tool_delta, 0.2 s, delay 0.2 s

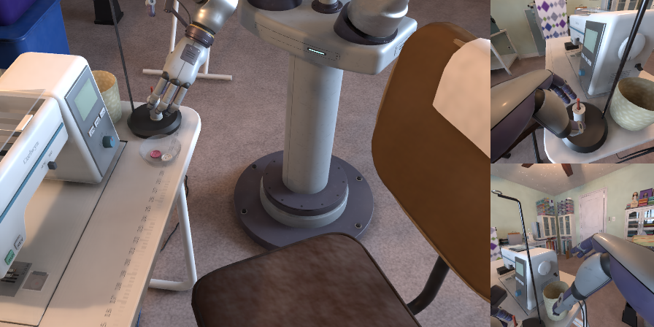R -279 519 1082, -20 61 -77, -88 -45 -12, 106, tips 16 -12 136, 28 115 137, 5 116 138, -18 116 134. L -203 676 929, -51 86 2, 10 3 99, 52, tips 17 -17 137, 26 -85 138, 5 -85 138, -15 -83 134. Camera 753, -1 69 72, 100 1 0

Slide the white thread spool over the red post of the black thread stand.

R500500500 L489507432500500500528t500514500i501485500m500485500r499483500
